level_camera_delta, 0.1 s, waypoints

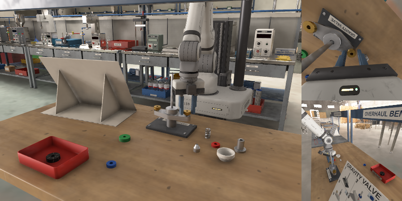R 136 332 876, 0 100 1, 99 0 16, 35. Base. Camera 420, 0 31 95, 100 1 0

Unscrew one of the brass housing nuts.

R500501501500498500465 B500500500
